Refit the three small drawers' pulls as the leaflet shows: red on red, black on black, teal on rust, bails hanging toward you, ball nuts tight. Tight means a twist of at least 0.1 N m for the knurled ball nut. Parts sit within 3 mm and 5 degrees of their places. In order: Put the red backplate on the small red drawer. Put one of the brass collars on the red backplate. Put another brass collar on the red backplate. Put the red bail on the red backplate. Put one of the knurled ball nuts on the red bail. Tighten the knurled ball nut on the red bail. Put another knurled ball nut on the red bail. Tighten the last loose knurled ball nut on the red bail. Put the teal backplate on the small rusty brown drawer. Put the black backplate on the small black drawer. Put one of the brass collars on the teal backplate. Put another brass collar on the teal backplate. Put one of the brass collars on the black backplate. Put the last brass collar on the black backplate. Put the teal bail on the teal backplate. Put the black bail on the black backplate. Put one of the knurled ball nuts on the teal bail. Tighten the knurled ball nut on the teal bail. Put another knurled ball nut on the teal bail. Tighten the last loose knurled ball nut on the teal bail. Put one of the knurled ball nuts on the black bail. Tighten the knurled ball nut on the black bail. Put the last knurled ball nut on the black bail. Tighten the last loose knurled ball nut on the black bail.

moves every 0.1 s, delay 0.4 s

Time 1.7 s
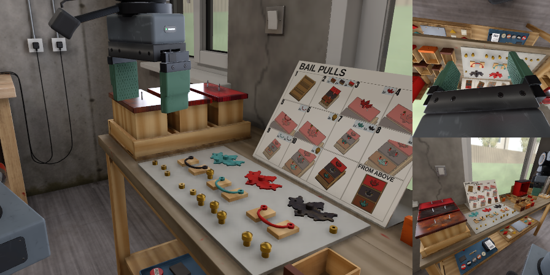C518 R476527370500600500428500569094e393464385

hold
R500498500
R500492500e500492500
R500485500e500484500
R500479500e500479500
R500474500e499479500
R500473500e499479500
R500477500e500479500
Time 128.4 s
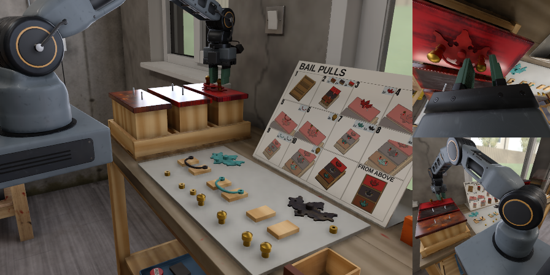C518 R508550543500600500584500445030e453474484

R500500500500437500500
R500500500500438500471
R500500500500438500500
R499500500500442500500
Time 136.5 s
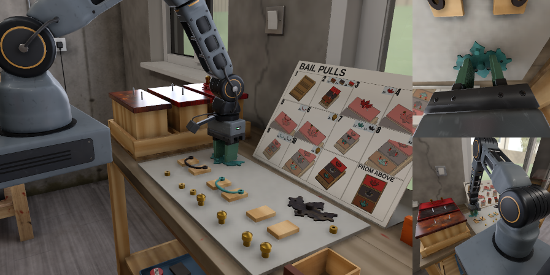C518 R509590477500600500438500578032e467470460

hold
hold
hold
R500496500
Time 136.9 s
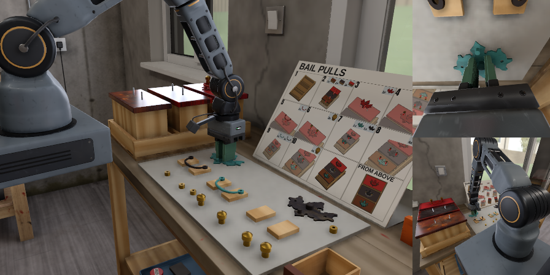C518 R509590477500600500438500578015e467470460

R499491500
R498480501
R495470502
R490458505500501500500
R486449508500502500500
R483443511500503500500
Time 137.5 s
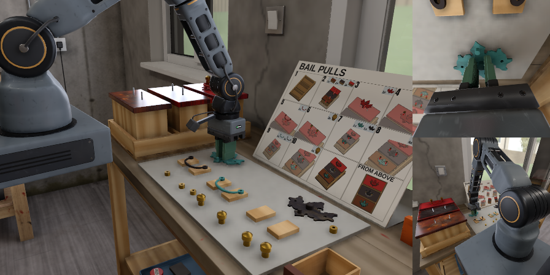C518 R509589477500600500438500578015e466468459

R481442512500503501500
R479442513500503501500
R477443514
R473453518500503500500
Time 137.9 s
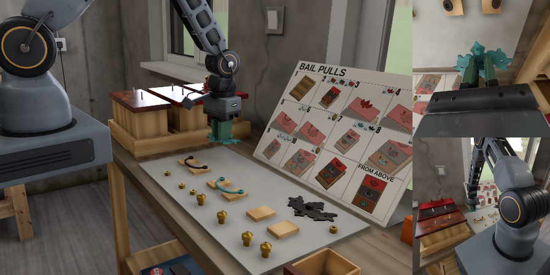C518 R506573479501600500439500579015e457457457

R467466522500503501500
R459480528500503501500
R451490532500503501500
R446496534500503500500
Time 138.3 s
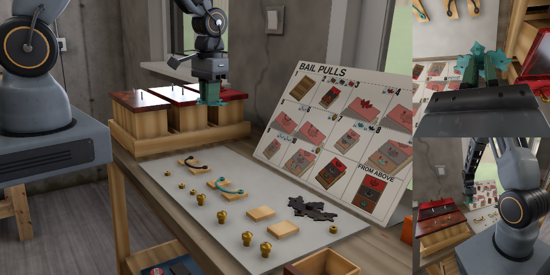C518 R497548485501600500442500581015e440444453

R446496534
R446496534500502501500
R446498534500503501500
R452501529501503501500
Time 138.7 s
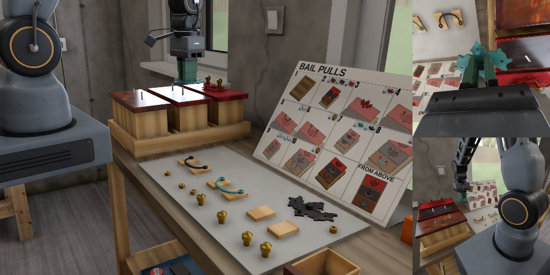C518 R481538496500600500446500584015e428439453

R459503524501503501500
R471505516
R483507511500501500500
R492506506
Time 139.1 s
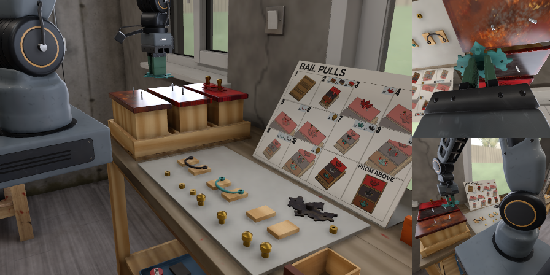C518 R459537510501600499449501586015e420437454

R497504503
R499503501
R500503500
R500502500
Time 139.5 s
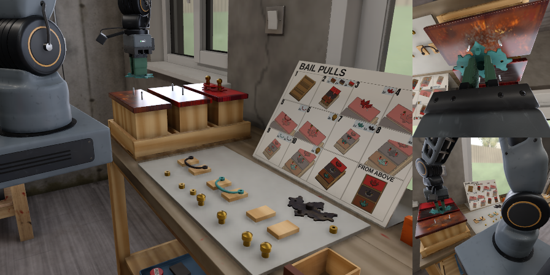C518 R446539518500600500451500587015e417438457

R500501500
hold
hold
R500500500
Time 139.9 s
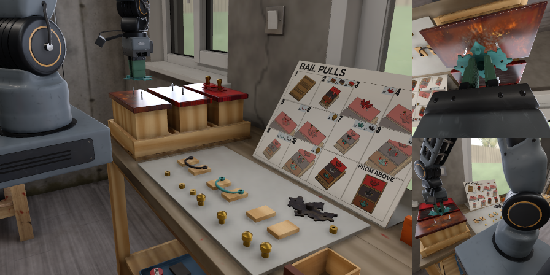C518 R445541519500600500451500587015e417438459

R499502499
R498504499
R498505499
R498505499
R499505500
R499505500
